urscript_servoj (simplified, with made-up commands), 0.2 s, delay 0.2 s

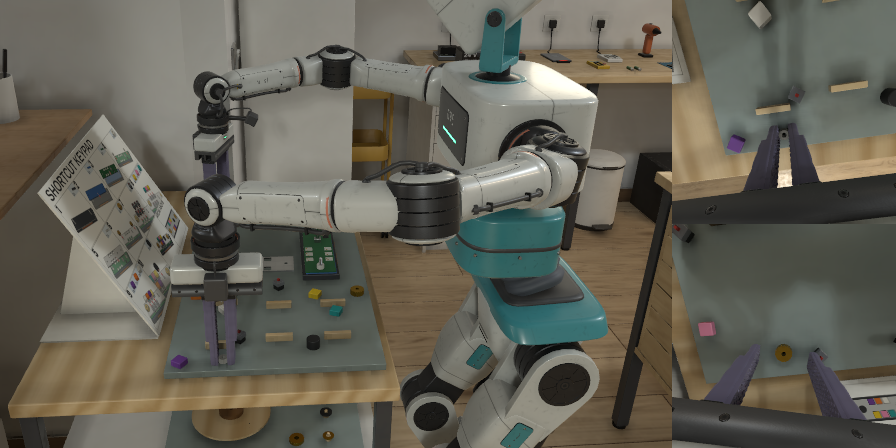R joints 96 31 -100 59 -83 87 -137, 600 -265 44, 0 -1 -100, 26 97 0, 66. L joints 99 43 -108 75 -81 81 -59, 554 301 24, 0 0 -100, -100 0 0, 13. Torso joints 330. Base. Camera 460 1183 653, -8 -90 -42, -100 8 1
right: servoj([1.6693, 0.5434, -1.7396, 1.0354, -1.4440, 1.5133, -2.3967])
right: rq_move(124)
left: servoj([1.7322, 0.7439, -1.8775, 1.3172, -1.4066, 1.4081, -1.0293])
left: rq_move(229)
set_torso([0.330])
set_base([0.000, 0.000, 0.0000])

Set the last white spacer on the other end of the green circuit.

left: servoj([1.7743, 0.7418, -1.8596, 1.3113, -1.3881, 1.4703, -1.0331])
left: rq_move(238)
